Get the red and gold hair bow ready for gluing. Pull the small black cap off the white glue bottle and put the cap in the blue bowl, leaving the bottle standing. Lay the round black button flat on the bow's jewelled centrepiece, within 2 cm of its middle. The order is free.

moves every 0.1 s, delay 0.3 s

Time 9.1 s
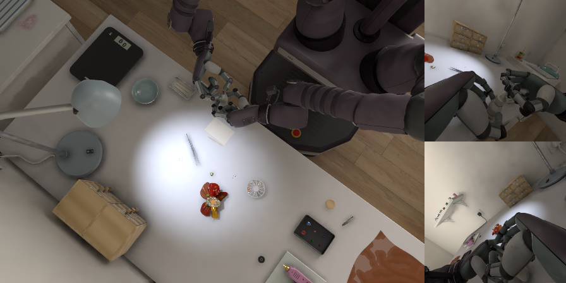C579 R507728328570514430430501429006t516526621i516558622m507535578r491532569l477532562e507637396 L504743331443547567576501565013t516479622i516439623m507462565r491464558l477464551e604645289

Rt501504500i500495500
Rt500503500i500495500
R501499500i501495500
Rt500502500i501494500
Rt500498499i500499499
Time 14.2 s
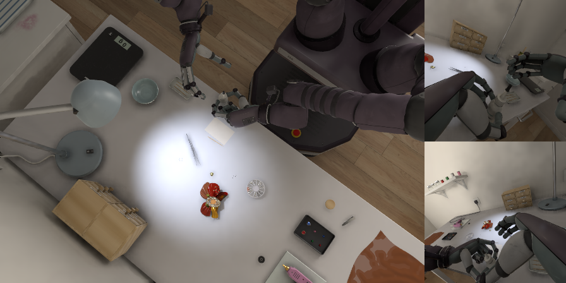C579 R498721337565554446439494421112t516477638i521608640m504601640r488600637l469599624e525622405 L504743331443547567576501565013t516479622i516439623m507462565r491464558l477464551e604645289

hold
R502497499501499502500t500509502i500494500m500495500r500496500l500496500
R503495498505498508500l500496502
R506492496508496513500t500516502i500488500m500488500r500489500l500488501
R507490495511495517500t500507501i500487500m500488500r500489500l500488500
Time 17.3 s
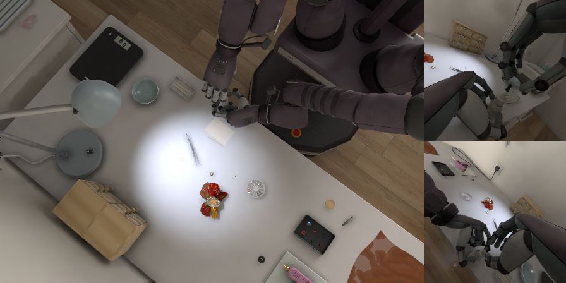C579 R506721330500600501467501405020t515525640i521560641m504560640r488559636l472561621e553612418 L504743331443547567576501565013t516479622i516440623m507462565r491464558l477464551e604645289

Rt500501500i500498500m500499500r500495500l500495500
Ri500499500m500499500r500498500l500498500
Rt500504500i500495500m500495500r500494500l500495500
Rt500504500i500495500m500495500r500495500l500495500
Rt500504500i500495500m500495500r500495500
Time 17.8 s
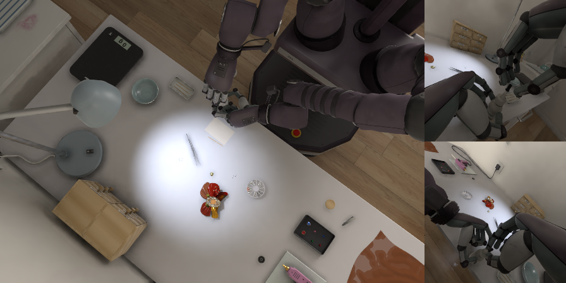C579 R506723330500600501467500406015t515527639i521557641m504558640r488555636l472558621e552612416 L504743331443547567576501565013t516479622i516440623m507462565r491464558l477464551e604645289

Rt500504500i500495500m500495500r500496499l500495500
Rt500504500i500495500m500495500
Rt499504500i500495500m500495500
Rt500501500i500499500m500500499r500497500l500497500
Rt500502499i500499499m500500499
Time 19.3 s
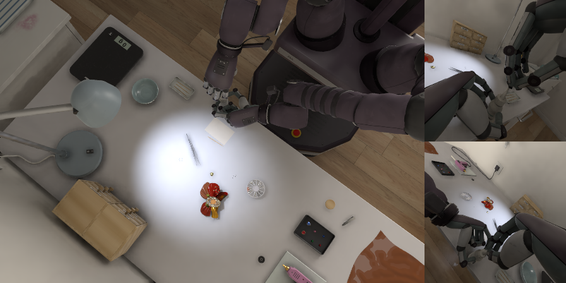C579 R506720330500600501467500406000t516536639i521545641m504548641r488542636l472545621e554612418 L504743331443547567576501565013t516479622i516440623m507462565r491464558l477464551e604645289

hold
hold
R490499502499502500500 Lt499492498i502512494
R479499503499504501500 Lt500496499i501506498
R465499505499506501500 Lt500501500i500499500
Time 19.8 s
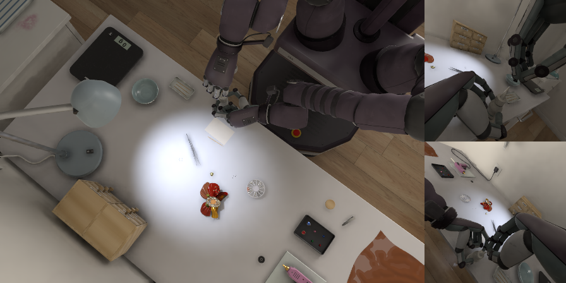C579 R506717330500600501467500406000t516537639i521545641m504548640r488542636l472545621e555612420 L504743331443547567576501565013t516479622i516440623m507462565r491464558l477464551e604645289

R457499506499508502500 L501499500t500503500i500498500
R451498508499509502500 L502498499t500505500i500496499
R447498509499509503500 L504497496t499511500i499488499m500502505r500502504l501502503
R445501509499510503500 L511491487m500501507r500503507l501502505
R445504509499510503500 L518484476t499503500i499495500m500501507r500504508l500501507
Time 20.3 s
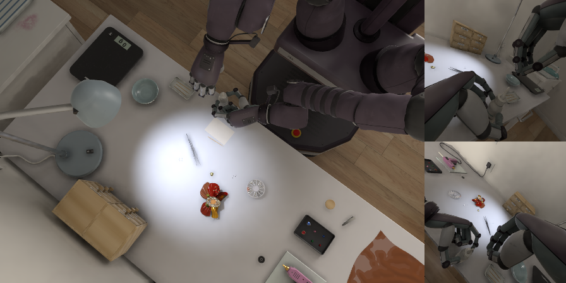C579 R494717331499600499461499408000t516537639i521545641m504547640r488542636l472545621e552612418 L504743331443547567576501565016t516481622i516437624m507462565r491464558l477464551e604645289

R446508509499510503500 L524479461498500499500t500499499i500499500m500500508r500501507l500501506
R448510509499510503500 L527479450496499496500t500499500m500501508r500501506l500502506
R450514509498510503500 L525483441493499493500t500497499i501503499m500501505r500500503
R453516509498510503500 L521489437491498491500t500498500i500502500m500501503r500501502
R459517507498509503500 L516494440490498490500t500498500i500503499m500501500r500500499
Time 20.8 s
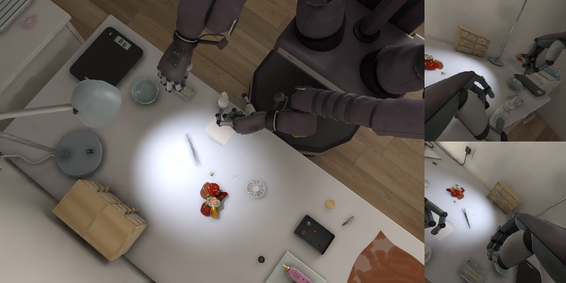C579 R472718334496600499449496414000t516537639i521545641m504547640r488542636l472545621e543614413 L510738322443548566576501565028t515489622i515428623m507464576r491467567l477467559e611641287

R465517506499507503500 L512497446490498491500i500500501m500500501r500500501
R468516505499506503500 L510499451491498491500t500499500i500501500
R469518506499506503500 L510499447490498490500r500500501
R469522507499506502500 L510498439489498489500
R475527506500504502500e484512463 L511499434487498488500
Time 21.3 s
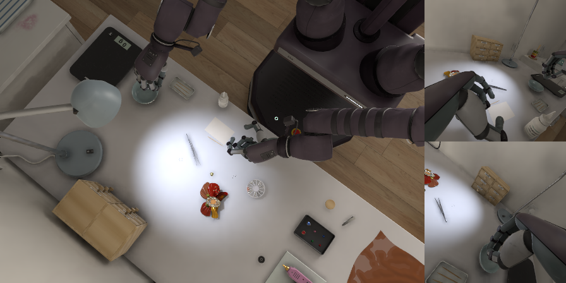C579 R454726336493600497438493421000t516537639i521545641m504547640r488542636l472545621e533618406 L518735298448563558574499567024t515487622i515430623m507465580r491468570l478468562e626634286

R483530504 L512500432487498488500
R492528501 L513500432487497488500t500497499i500503499m500500498r500500498l500500499
R497523500 L514500432487497488500t500498500i500502500m500501500r500500499l500500501
R499515500 L514500432487497488500t500498500i500502500m500500499l501500500
R500508501 L513500432487497487500m500500501r500500501l500500501
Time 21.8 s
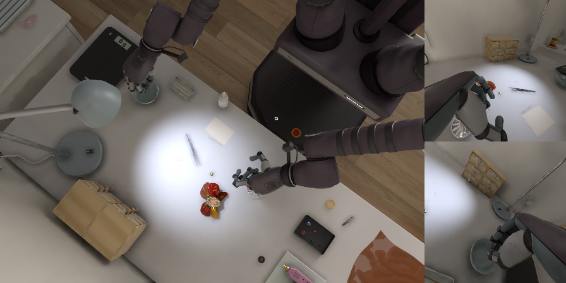C579 R443737337490600497434492425000t516537639i521545641m504547640r488542636l472545621e527622392 L523737273458578546572498569023t515486622i515431622m507465580r491468570l478468562e629632287

L513501431486497487500i500502500
L513502431486497487500t500499500i500501500
L514504432486497488500i500502500
L513503434487497488500t500499500i500500501
L512503435487497488500i500502500m500500499l500500499e481518491
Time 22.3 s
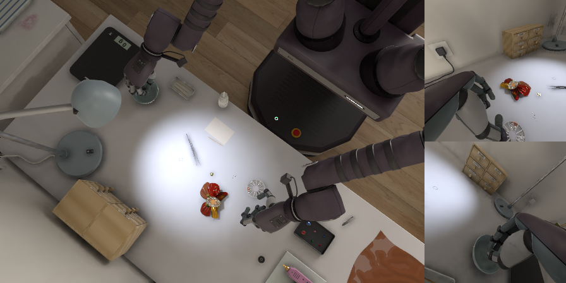C579 R443742337490599497434491425000t516537639i521545641m504547640r488542636l472545621e524624386 L529738244472591529569498573019t515483622i515434622m507465580r491468570l478468563e627633287

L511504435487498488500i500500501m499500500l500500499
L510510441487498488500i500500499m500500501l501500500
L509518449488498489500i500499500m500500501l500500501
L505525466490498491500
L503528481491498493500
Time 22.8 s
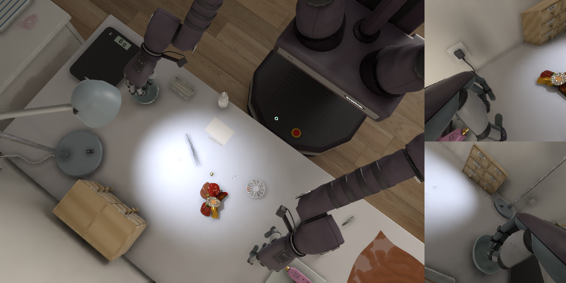C579 R443742337490599497434491425000t516537639i521545641m504547640r488542636l472545621e524624386 L535740216488599512566499575017t515482622i515435623m506465580r491468570l478468562e620639284

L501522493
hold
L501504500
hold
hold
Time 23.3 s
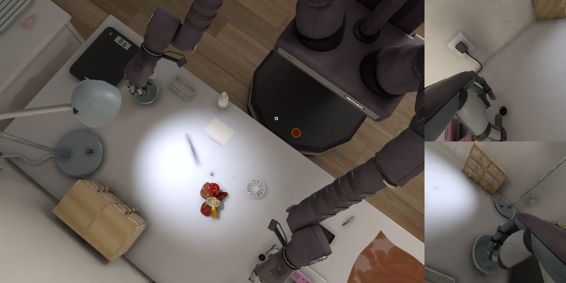C579 R442742337490599497434491425000t516537639i521545641m504547640r488542636l472545621e524624386 L538750204500600500564500577017t515482622i515434623m506465580r491468570l478468563e609647283

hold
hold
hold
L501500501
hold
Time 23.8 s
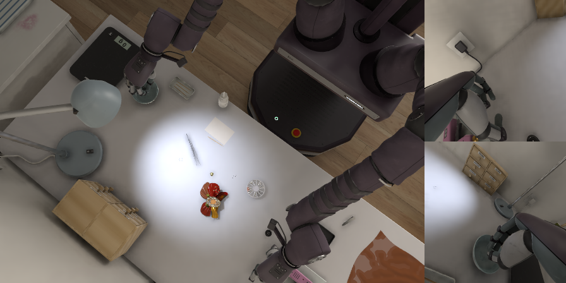C579 R443742337490599497434491425000t516537639i521545641m504547640r488542636l472545621e524624386 L538750204500600499564501577017t515482622i515434623m506465580r491468570l478468563e607647284

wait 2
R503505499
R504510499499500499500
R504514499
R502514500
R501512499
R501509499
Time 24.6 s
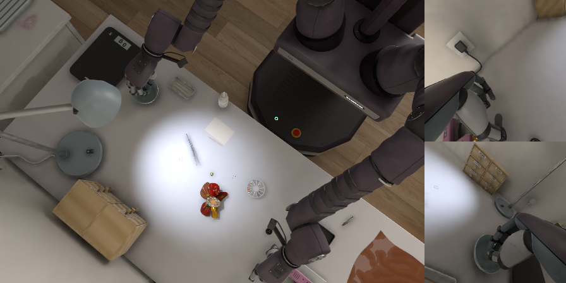C579 R443743337490599497434491425000t516537639i521545641m504547640r488542636l472545621e524625384 L538750204500600500564501577017t515482622i515434623m506465580r491468570l478468563e607647284

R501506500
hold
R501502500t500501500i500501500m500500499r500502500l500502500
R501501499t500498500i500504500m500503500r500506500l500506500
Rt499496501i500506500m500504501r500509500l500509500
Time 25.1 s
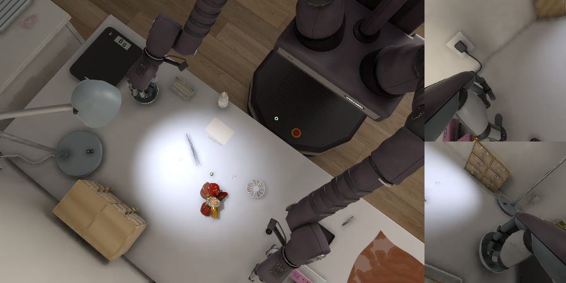C579 R443748337491600497434491425000t516537639i521545641m504547640r488542636l472545621e522627381 L538750204500600500564501577017t515482622i515434623m506465580r491468570l478468563e607647284

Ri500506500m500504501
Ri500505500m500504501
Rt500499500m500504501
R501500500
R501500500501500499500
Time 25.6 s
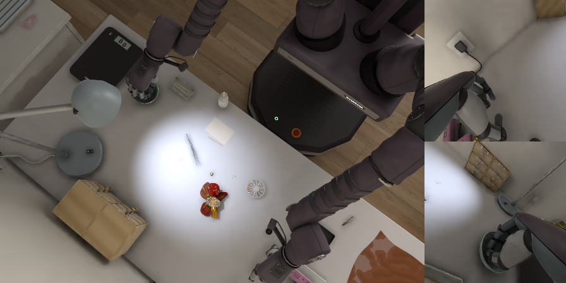C579 R443749337491600496434491425001t515534640i521550640m504550640r488551636l472553621e522627380 L538750204500600500564501577017t515482622i515434623m506465580r491468570l478468563e607647284

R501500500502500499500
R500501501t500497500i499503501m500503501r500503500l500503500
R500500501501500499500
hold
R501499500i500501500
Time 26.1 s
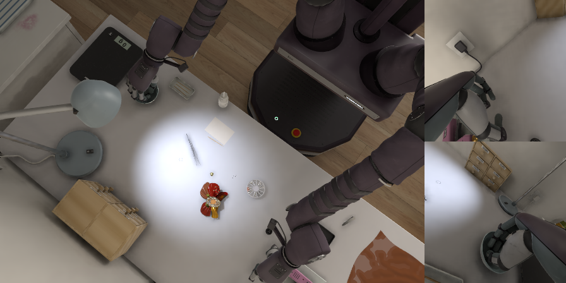C579 R443749336492600497434492425005t515533640i521553640m504553641r488552636l472554621e522628380 L538750204500600500564501577017t515482622i515434623m506465580r491468570l478468563e607647284

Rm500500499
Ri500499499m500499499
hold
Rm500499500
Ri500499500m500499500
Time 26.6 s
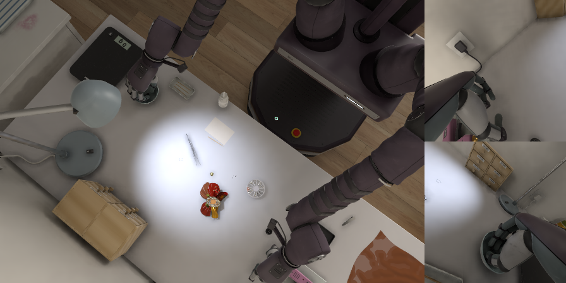C579 R443749337493600498434494425011t515530640i521556641m504556641r488555636l472557621e521628381 L538750204500600500564501577017t515482622i515434623m506465580r491468570l478468563e607647284

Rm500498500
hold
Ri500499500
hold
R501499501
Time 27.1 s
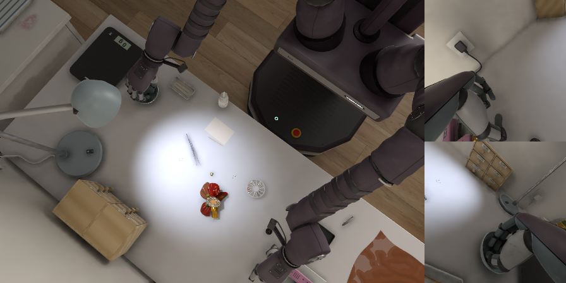C579 R443749336492600498434494425010t515530640i521555640m504555641r488555636l472557621e521628381 L538750204500600500564501577017t515482622i515434623m506465580r491468570l478468563e607647284

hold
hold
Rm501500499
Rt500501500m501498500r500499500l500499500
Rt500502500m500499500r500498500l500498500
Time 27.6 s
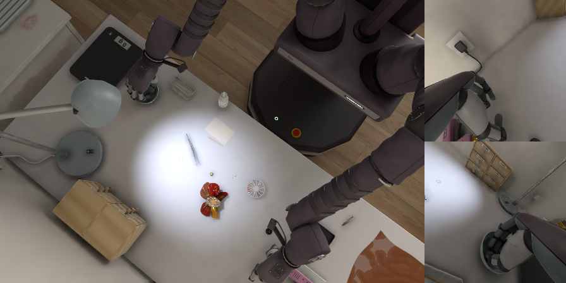C579 R443749337492600498434494425009t515530640i521554640m504554641r488555636l472557621e521628381 L538750204500600500564501577017t515482622i515434623m506465580r491468570l478468563e607647284

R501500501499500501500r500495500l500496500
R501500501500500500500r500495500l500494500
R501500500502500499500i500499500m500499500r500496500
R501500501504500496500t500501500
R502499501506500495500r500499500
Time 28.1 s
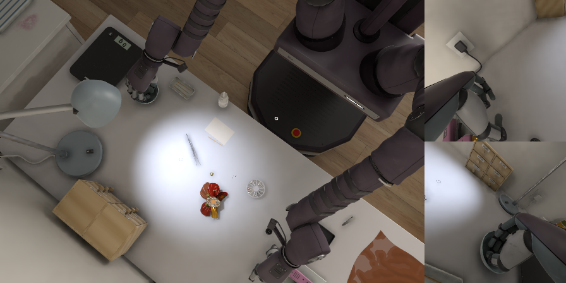C579 R443749337492600498434493425007t515531640i521554640m504553641r488552636l472555621e521628381 L538750204500600500564501577017t515482622i515434623m506465580r491468570l478468563e607647284

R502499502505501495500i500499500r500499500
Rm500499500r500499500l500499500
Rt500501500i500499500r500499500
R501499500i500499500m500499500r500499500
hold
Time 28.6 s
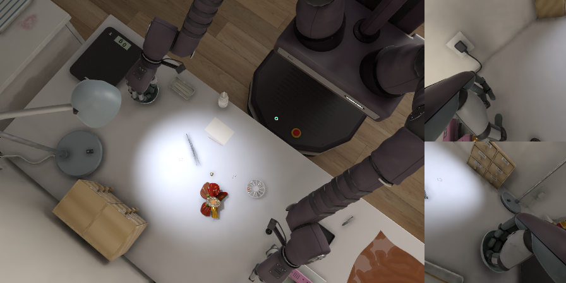C579 R444750337497600503434500425005t515532640i521553640m504552640r488548636l472551621e520628384 L538750204500600500564501577017t515482622i515434623m506465580r491468570l478468563e607647284

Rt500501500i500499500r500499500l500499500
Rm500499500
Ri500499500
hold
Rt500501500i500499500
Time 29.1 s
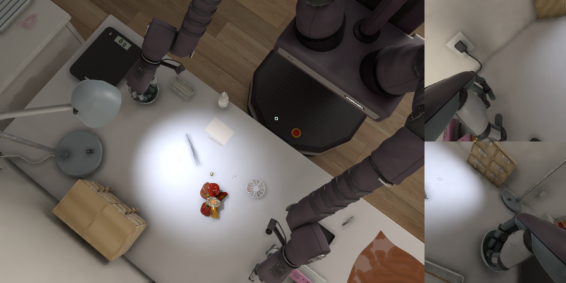C579 R444749337498600504433502425003t515533640i521552640m504551640r488547636l472549621e519628385 L538750204500600500564501577017t515482622i515434623m506465580r491468570l478468563e607647284

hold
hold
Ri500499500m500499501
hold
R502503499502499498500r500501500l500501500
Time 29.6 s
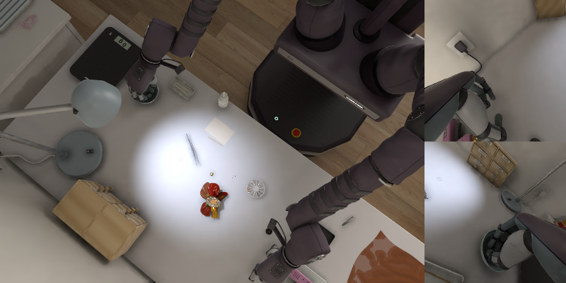C579 R444749337498600504433502425001t515535640i521551641m504550640r488546636l472549621e519628385 L538750204500600500564501577017t515482622i515434623m506465580r491468570l478468563e607647284

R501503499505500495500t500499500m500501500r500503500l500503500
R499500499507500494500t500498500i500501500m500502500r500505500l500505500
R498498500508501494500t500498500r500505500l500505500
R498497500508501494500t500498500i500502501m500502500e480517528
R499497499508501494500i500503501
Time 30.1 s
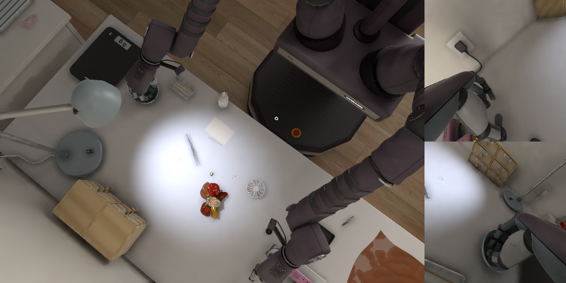C579 R444750337500600506434505425000t515535640i521550640m504549641r488547636l472550621e517629388 L538750204500600500564501577017t515482622i515434623m506465580r491468570l478468563e607647284

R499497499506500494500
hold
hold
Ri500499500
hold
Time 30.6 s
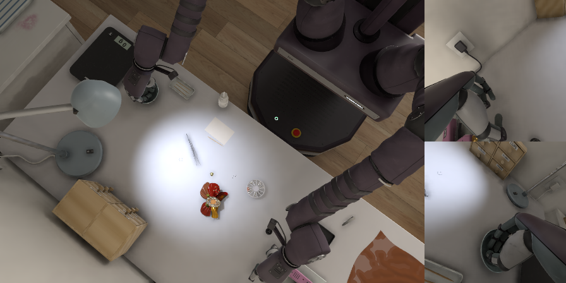C579 R443750337508598517434519427005t515532640i521552641m504552640r488552636l472555621e510635398 L538750204500600500564501577017t515482622i515434623m506465580r491468570l478468563e607647284

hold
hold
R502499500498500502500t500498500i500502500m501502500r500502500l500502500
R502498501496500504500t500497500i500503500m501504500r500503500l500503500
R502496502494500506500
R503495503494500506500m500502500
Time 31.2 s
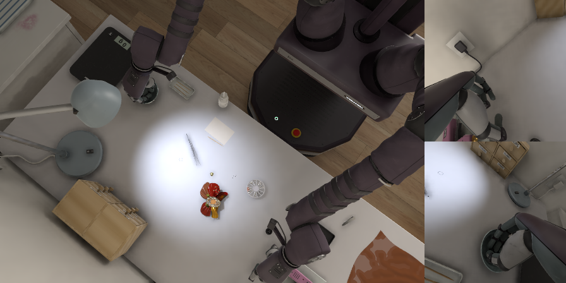C579 R443749337510598518435520427004t515532640i521551641m504552640r488552636l472555621e509636399 L538750204500600500564501577017t515482622i515434623m506465580r491468570l478468563e607647284

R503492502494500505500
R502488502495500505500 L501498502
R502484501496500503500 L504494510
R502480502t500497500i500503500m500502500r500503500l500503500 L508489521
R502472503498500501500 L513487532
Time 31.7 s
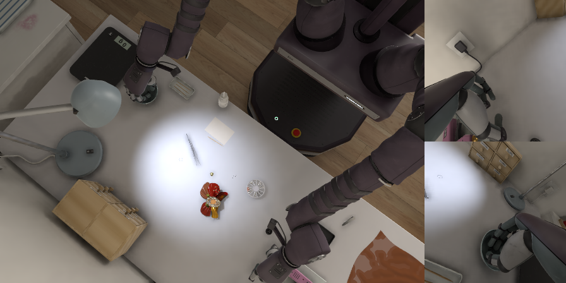C579 R444748337503599511434510426010t515530640i521554641m505555640r488555636l472558621e513632398 L538750204500600500564501577017t515482622i515434623m506465580r491468570l478468563e607647284

R502465505497500500500t500494500i500506500m500505500r500505500l500505500 L516489539
R501457508496500501500t500495500i500505500m500505500r500505500l500505500 L517496541500499499500
R501454512496500500500t500495500i500505500m500505500r500505500l500505500 L515503539
R500455515496499500500t500493500i500506500m500507500r500507500l500507500 L514507532
R500460517496499500500t500495500m500505500r500505500l500505500 L512509524
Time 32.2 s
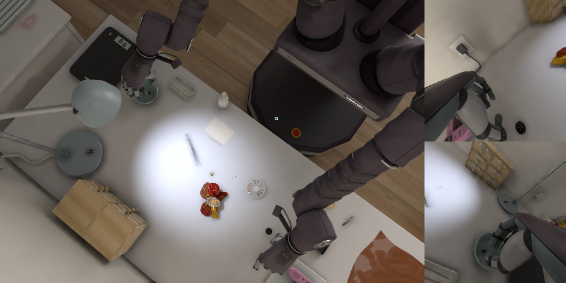C579 R444738338501600507433505426019t515525640i521559641m504559640r488559636l472562621e517628403 L541747214499600499564501577017t515482622i515434623m506465580r491468570l478468563e606640292

R500466517496499500500t500493500i500507500m500506500r500506500l500506500 L509506515
R500472515r500504500l500504500
R501481511498500500500i500503500
hold
hold
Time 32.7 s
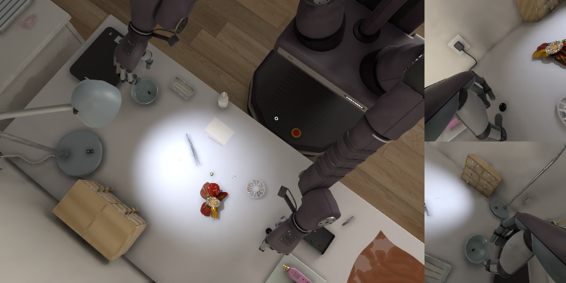C579 R443722344500600501434501425036t515516640i521568641m504568640r488568636l472571621e524624412 L545750225500600499563500577017t515482622i515434623m506465580r491468570l478468563e600635305

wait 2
R501499500
hold
L500502499
L497508497
L495513496
L495515496
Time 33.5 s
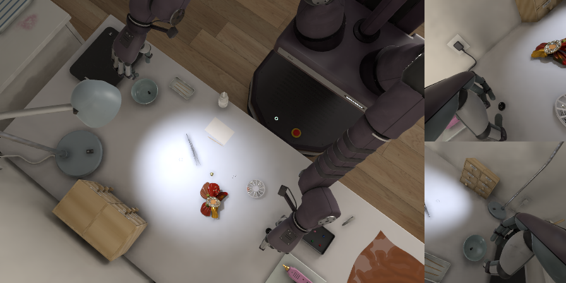C579 R443719346500600499434500425040t515514640i521570641m504569640r488570636l472573621e527622414 L546750226501600499563500577017t515482622i515434623m506465580r491468570l478468563e600635305

L497512497
hold
L500502500500501501500
L501500500
hold
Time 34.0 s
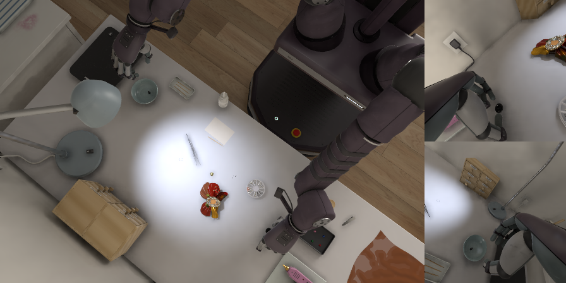C579 R443719346500600499434500425040t515514640i521570641m504569640r488570636l472573621e526622414 L544754224501600500563500577017t515482622i515434623m506465580r491468570l478468563e597639304

L501500500500500500500
Lt500499500i500501500
L501500500
L501501500500499500500
L501503500
L501505501
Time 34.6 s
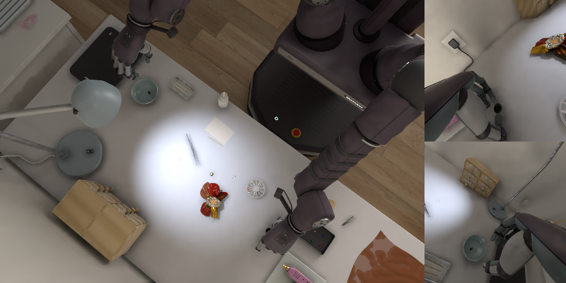C579 R443719346500600499434500425040t515514640i521570641m504569640r488570636l472573621e526622414 L544755224500600500564500577017t515482622i515435623m506465580r491468570l478468563e597639303

L501505501
L501505501
L501499500
hold
Lt501500500
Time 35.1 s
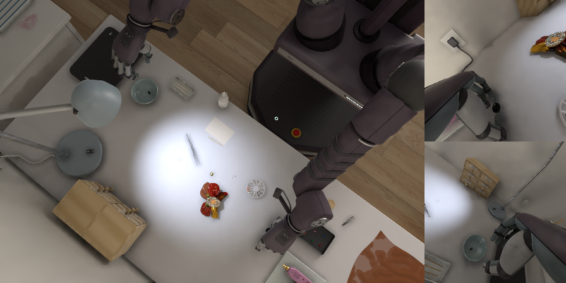C579 R443719346500600499434500425040t515514640i521570641m504569640r488570636l472573621e526622414 L544757224500600500563500577016t515481622i515435622m506465580r491468570l478468563e595640304

Li500499501
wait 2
Lt500498500i500502500
Lt500495500i500505500
hold
Li500505500
Lt500498500i500505500
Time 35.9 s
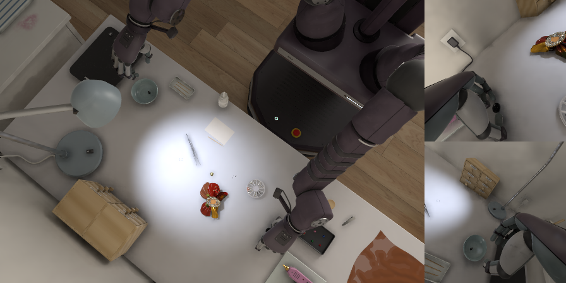C579 R443719346500600499434500425040t515514640i521570641m504569640r488570636l472573621e526622414 L544757224500600500563500577015t516481621i516435623m506465580r491468570l478468563e595640304

Li500505500
Lt501498500i501505500
Lt500497500i500502500
Lt500499500i500502499m500500499l500500499
Lt500498499i501504498m500500496r500499497l500500497
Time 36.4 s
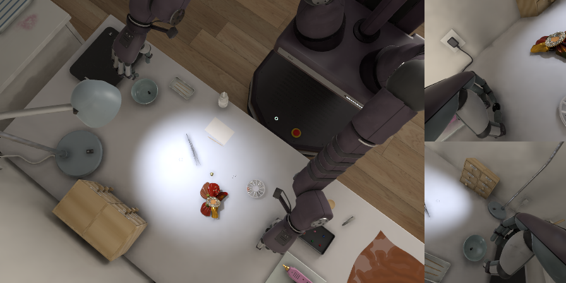C579 R443719346500600499434500425040t515514640i521570641m504569640r488570636l472573621e526622414 L544757224500600500563500577006t516475621i516442623m506465580r491468570l478468563e596640304

Li501504497r500500496
Lt500496499i501506498m500500496r500500496l500500497
Li501507497m500500496r500499496l500499497
Lm500500496r500499496l500499497
Lm500500496l500499497
Lm500500496r500499497l500499497
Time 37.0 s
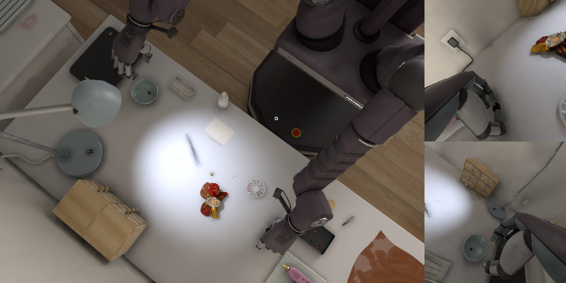C579 R443719346500600499434500425040t515514640i521570641m504569640r488570636l472573621e526622414 L544757224500600500563500577005t516475622i516443623m507465576r491467566l478468560e596640304

hold
Lm500499497r500499497l500499497
hold
Lm500499498r500499497l500499498
Lm500499498l499499499
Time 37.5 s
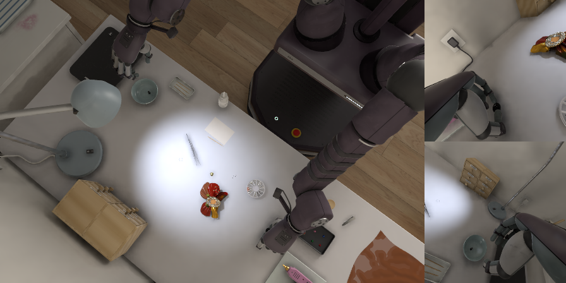C579 R443719346500600499434500425040t515514640i521570641m504569640r488570636l472573621e526622414 L544756224500600500563500577006t516475622i516443623m507465570r491466561l478467555e596640304

hold
L502498500
L501496500
L501492500
L499486501500501500500
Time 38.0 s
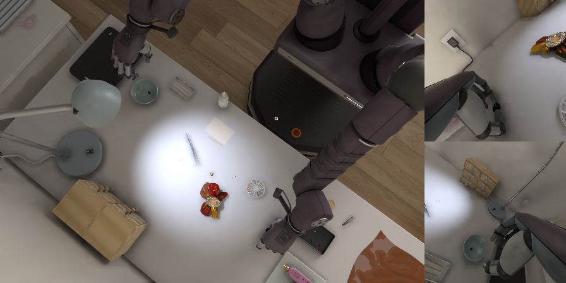C579 R443719346500600499434500425040t515514640i521570641m504569640r488570636l472573621e526622414 L544756224500600500563500577006t516475622i516443623m507463566r491464558l477465552e596640304

L494477503500503500500
L487470507500506500500
L476466513500508501500
L466468520500510500500
L456476526501511500500
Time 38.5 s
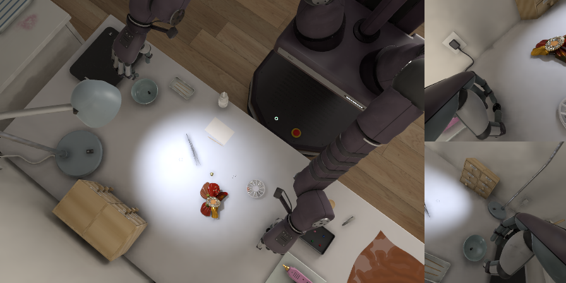C579 R443719346500600499434500425040t515514640i521570641m504569640r488570636l472573621e526622414 L543753225501600500564500577006t516475622i516443623m507463566r491464558l477465552e598638303

L449484529501512500500
L446490531501512501500
L445494531500513501500
L448498529500512501500
L451501526500511500500
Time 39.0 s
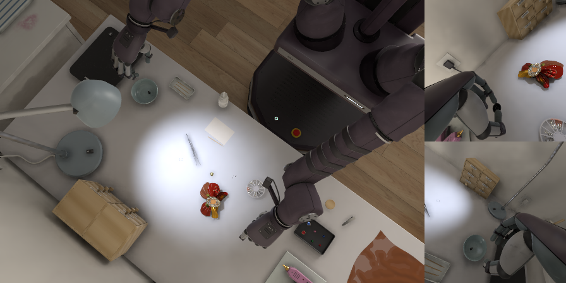C579 R443719346500600499434500425040t515514640i521570641m504569640r488570636l472573621e526622414 L529742232501600500574499567006t516475622i516443623m507463566r491464558l477465552e604635302

L457506522500508500500
L464510518500505501500
L474515514
L483515510
L492511506
